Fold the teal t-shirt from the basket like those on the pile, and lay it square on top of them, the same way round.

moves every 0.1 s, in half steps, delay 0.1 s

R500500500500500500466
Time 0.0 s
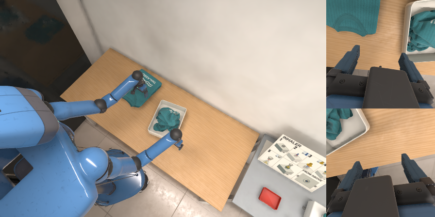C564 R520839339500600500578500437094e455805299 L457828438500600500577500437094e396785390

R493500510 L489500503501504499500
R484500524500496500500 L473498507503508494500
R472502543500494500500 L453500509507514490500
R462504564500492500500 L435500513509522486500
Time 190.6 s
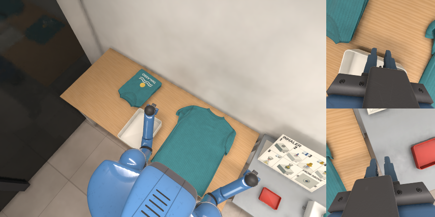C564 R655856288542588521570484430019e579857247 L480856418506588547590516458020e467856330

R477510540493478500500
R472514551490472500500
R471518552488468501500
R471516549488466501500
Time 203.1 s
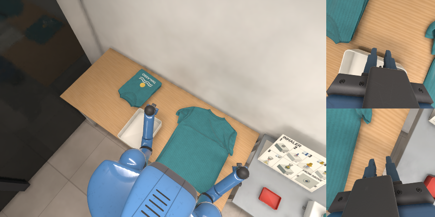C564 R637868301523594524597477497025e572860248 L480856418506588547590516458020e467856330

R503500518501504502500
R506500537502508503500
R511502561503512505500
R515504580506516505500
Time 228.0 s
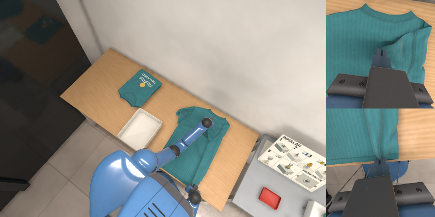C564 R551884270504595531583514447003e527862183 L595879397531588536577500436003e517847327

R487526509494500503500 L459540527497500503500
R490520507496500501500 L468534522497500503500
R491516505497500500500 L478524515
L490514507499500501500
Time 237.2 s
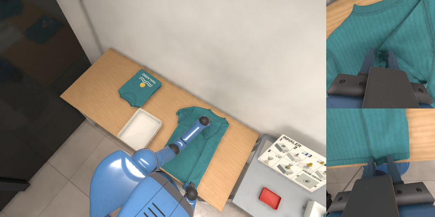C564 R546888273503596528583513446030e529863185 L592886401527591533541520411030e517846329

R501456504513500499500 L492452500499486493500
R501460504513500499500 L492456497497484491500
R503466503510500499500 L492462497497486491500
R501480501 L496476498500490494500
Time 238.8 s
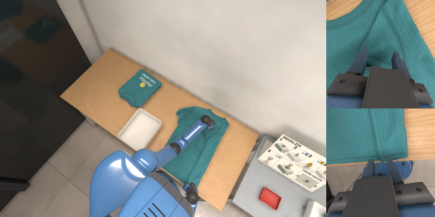C564 R547878274504593537583518448030e529863185 L602885389540591510520502402058e519844330

L500530489496518501500
L489522494
L477512496
L466508496
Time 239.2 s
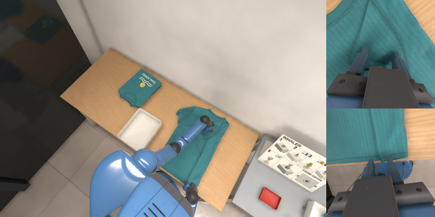C564 R547878274504593537583518448030e529862185 L601891386540592504509500400058e519844331

L461504496
L459502494
L462502494
L470502498
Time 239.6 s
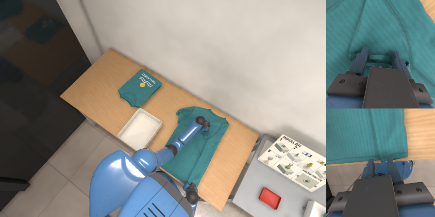C564 R547878274504593537583518448030e529863185 L593892385540591504510500400058e513848328

L479500501
L489500500
hold
hold
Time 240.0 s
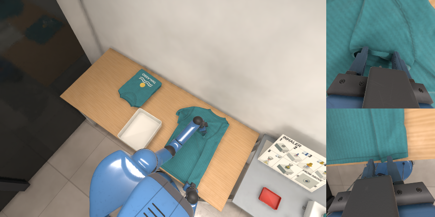C564 R547878274504593537583518448030e529863185 L589892385540592504510500400058e510851327

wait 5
L490500498
L482500498
L472502496499502499500
L463500496
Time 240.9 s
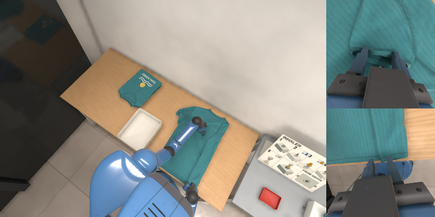C564 R547878274504593537583518448030e529863185 L587892385540591504509500400058e508851326

L461500496
L462498497
L462494497500496500500
L463488496500494500500
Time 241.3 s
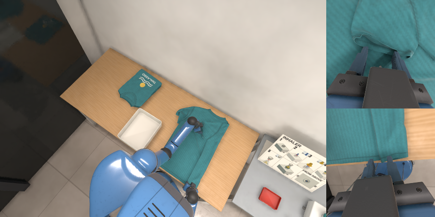C564 R547878274504593537583518448030e529863185 L578892384541591503509500400058e503854324

L466476496500490500500
L470462498500486500500
L470450498500484500500
L469444499501482499500
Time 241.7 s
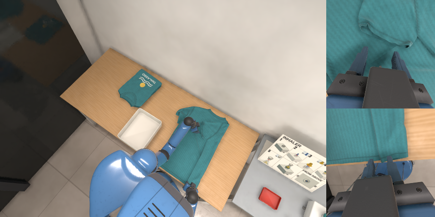C564 R547878274504593537583518448030e529863185 L571885383541591507518500402058e499857321

L473450498500486497500
L482464498499490499500
L493482498
L500494500
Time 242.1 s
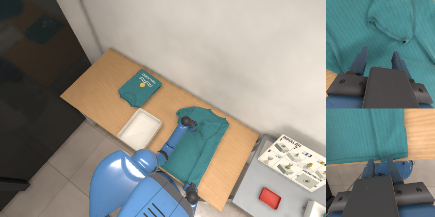C564 R547878274504593537583518448030e529863185 L566876383541590511528500404058e497858320

hold
hold
R518498511500502497514 L496500481500500500486
R542496524500506497500 L493500463500502500500
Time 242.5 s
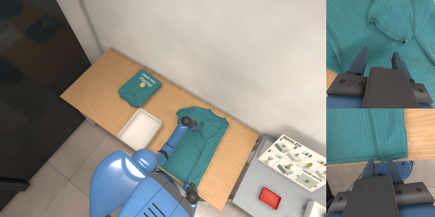C564 R547878274504593537583517448030e529863185 L566875383541591511528500404058e497857320

R567494536500510494500 L489502444500504503500
R585492544502514493500 L487502430500504503500
R592492548502516493500 L486504423499504501500
R592492548500516492500 L483504423497506503500
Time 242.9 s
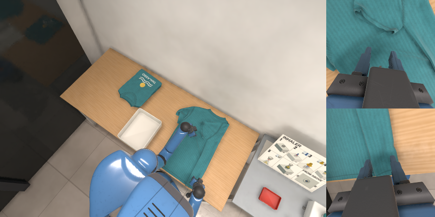C564 R563876283511592537579515441044e530864196 L563876370540591510525500403044e493860313

R593492547500516492500 L483504423497506503500
R595492549500516492500 L483504423499506501500
R593496547500516492500 L483504423499504501500
R592498548500516492500 L484502424497504503500
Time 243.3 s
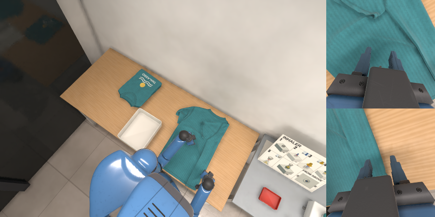C564 R584875293520591535572510432044e538863211 L559877352539592508521499402044e486863303

R592498546500514492500 L484504424497506503500
R592498546500514492500 L481506422500506503500
R590498547500516492500 L482506422500506503500
R592496548503516492500 L484504422497506503500
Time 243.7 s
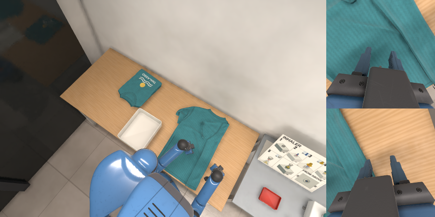C564 R604875303529590532565506424044e547860224 L555878335537593506518500402044e478864294

R593494550503516492500 L484502422
R595494549500516492500 L484504422499504501500
R593494550500516492500 L486504420497506503500
R593494553500514492500 L489504420497506503500
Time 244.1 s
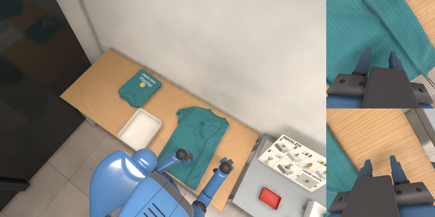C564 R625874314538588528556503417044e558854236 L551879318536593504514499401044e467864289

R594496551502514490500 L487504422499506501500
R589496548503514492500 L486506426499506501500
R571496538502512493500 L487504439497504503500
R550494527500510494500 L489504456
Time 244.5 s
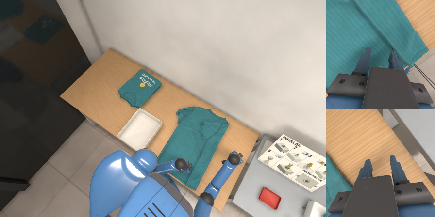C564 R645873324545586525547501411044e569843248 L548880301534594502510498401044e459862290

R525496515 L495502477
L499500493
hold
hold
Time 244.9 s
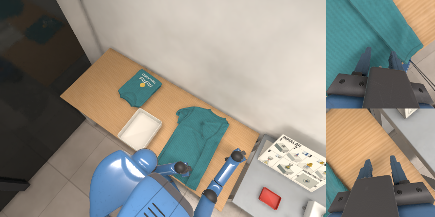C564 R650873327548585523544500410044e573837252 L547880297534594501510498401044e457862292

L500500500500502500500
B500500505
B500500515
B500499527
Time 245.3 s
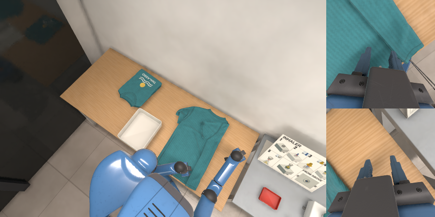C564 R649873329547585524545500411044e573837252 L547880298534594501510498401044e457862292

B500499537
B500498546
B500498555
B499498562
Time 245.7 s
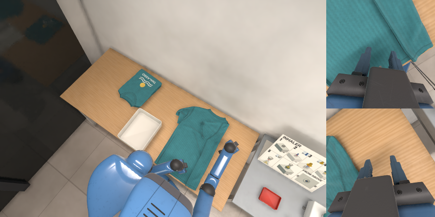C564 R637873347544585529555500417044e571837261 L539880304533594505523498403044e451862288

B499498568
B500497573
B500497576
B500498577
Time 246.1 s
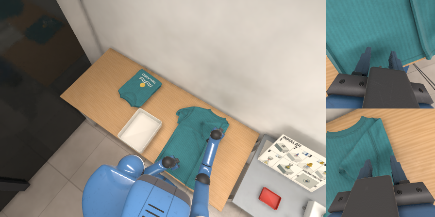C564 R610873376537585538572500430044e565837277 L524880313532594512543498410044e442862278

B500498578
B500497576
B499498572
B499498567
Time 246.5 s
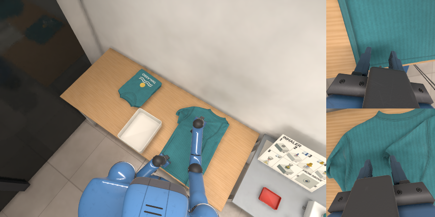C564 R575873400527585545586500449044e554837293 L506880318528594519563497422044e434862265

L500498498 B500498561
B500498554
B500499545
B500499535
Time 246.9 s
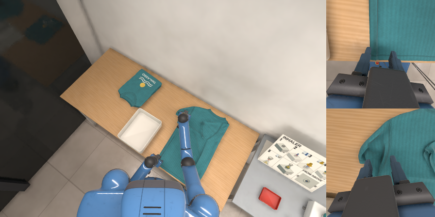C564 R544873412519585550594500465044e542837303 L491880319524594524576498435044e430862254

B500499524
B500499513
hold
hold
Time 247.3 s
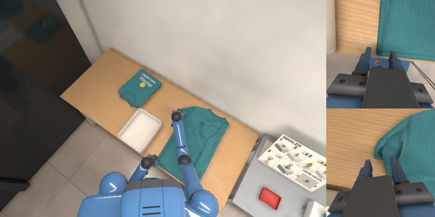C564 R533873415516585551596500471044e537837307 L486880319522594526580498440044e429862249

hold
hold
hold
E493500
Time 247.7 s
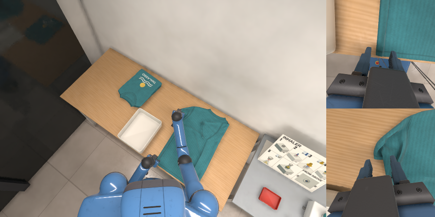C564 R534873415515585551596500471044e537837307 L486880319522594526580498439044e429862249

E471500
E440500
E413500
E402500
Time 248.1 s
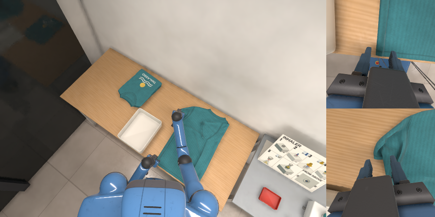C564 R534873415515585551596500471044e537837307 L486880319522594526580498439044e429862249

E413500
E442500
hold
hold
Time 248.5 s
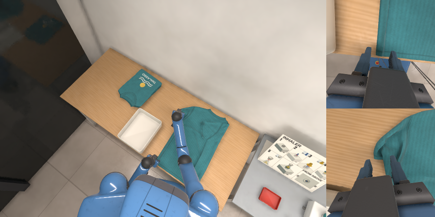C564 R534873415515585551596500471044e537837307 L486880319522594526580498439044e429862249

hold
hold
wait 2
R494510505 L498506501498500501500
R486522513502502499500 L496512500497500504500
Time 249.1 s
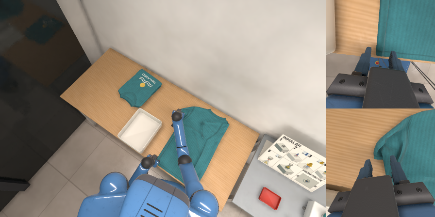C564 R534873415515585551596500471044e537837307 L486880319522594526580498439044e429862249

R480534523 L494518501496500506500
R476542529504502500500 L493524499495498507500
R478546528504504500500 L492530497493498508500
R483548524504504500500 L492534497493500508500
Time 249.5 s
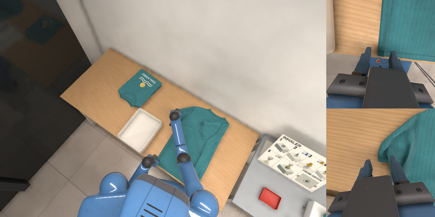C564 R530880419517584552595500470044e535834310 L485884319518596523580499440044e429862249

R490538516 L495528498495500504500
R497530508 L497522499
R502524504 L499522498
R503524501 L496522497
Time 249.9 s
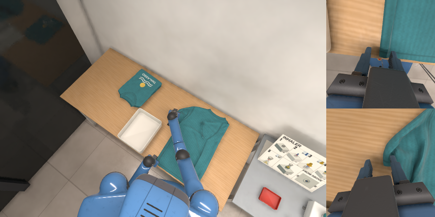C564 R528889423518583553595500468044e533828315 L484890319515597519580500440044e429862249

R501518502 L497518499
R500512500 L500512500
L500506500
hold
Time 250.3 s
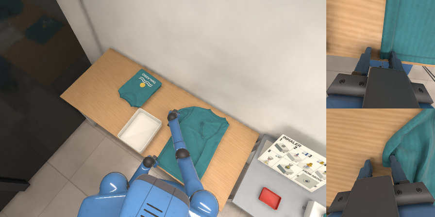C564 R528893424517583553595500468044e533826316 L483894319515597519580500440044e428862247

hold
R500500500
hold
hold
R502502499500500500460 L505500497500500500460
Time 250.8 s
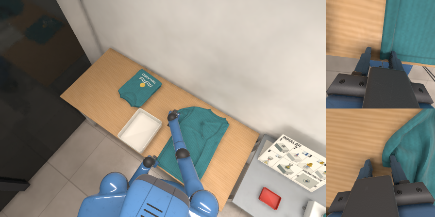C564 R528894424517583553595500468044e533826316 L483895319515597519580500440044e428862247

R504504498500500500460 L508500494500500500460
R507502497500500500460 L510500493500500500460
R507500497 L512500492
R505502497 L510500493500500500470
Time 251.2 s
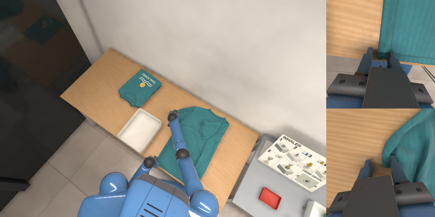C564 R529894423517583553595500468044e533827316 L485895318515597519580500440030e427862248

R504500498500500500470 L505500496
hold
hold
L502500499
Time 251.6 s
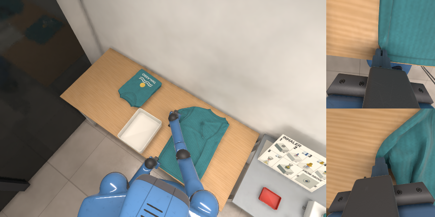C564 R530894423517583553595501468000e534828315 L486895317515597520580500440002e427862248

hold
hold
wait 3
L497500499
hold
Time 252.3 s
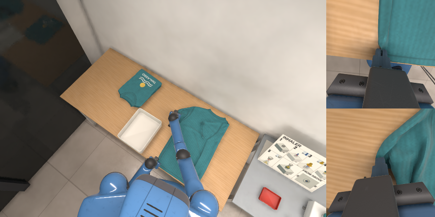C564 R530894423518583553595500468000e534828315 L486895317515597519580500440002e427862248

hold
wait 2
R498494501500500500540
R497486504499498498540
R496484506497490493540
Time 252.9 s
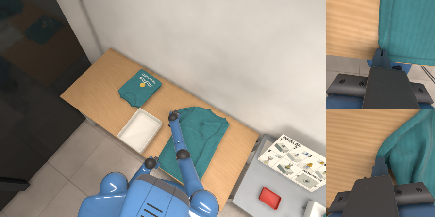C564 R529893423518583553595500468000e533828315 L486895317515597519580500440002e427862248

R495488509493484490540
R494494510495488494538
R494498510
R496500506
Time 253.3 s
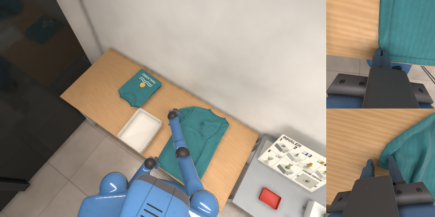C564 R528891425517584552597494476042e533824318 L486895317515597519580500440002e427862248

hold
hold
hold
R502506499504500498500
R504512498508502498500
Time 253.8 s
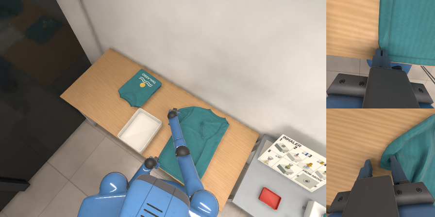C564 R528891425517584552597494476044e532821319 L486895317515597519580500440002e427862248

R504512498
R503508501
R503506501
R503506501
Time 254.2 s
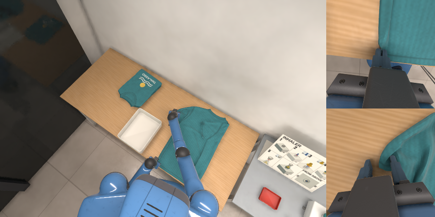C564 R529894425518582554597495475044e532823318 L486895317515597519580500440002e427862248

hold
R500502500
hold
hold
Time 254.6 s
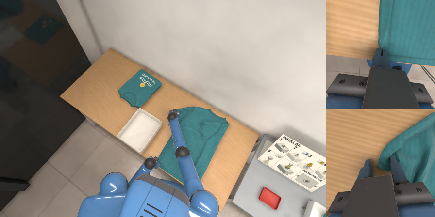C564 R529894425518582554597495475044e532822319 L486895316515597519580500440002e427862248

R502504499500500500460
R504504498500500500460
R505504497500502500460
R508504498500502500464
R505504497
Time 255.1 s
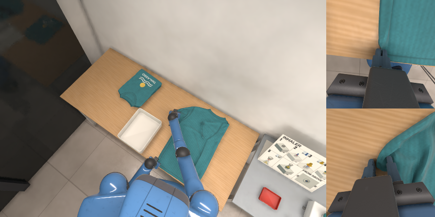C564 R529894425519582555597495475021e533823318 L486895316515597519580500440002e427862248

hold
R502506499
hold
hold
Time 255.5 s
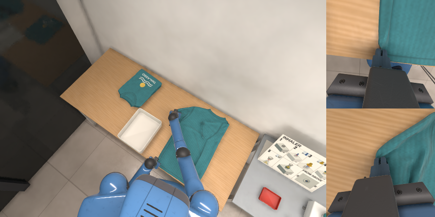C564 R530894425519582555597495475003e533824318 L486895316515597519580500440002e427862248

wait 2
R499500498 L498500496
R500492500 L494500492
R501484502 L493498490
R504474503498500501500 L494494492
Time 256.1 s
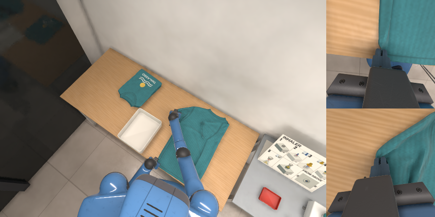C564 R530894425519582554597495475003e533825317 L485895316515597519580500440002e426861247

R504462505 L497490495
R508454503498500501500 L502486495499502498500
R517448503496502502500 L508478494500502496500
R524442504 L513470494502504495500
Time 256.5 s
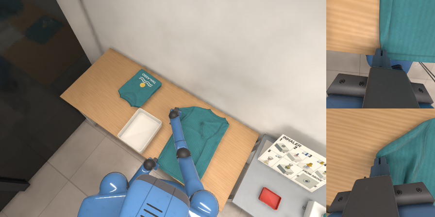C564 R531886426518583554597495475003e534826317 L485893314516597519580499440002e425861246

R529438500499502503500 L514466493502504495500
R531436496497504504500 L515466490499502494500
R535436494497504504500 L516468488499502494500
R539436494499504503500 L516474488499502494500
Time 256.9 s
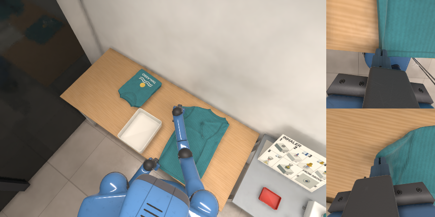C564 R537873426517584552596497473003e537827316 L488886313520596520578496438002e426861248

R541444489499506503500 L519478489497502495500
R545446487499508503500 L521480488497502495500
R548452484499508503500 L522480485497502495500
R550456480499508503500 L524482484497500495500
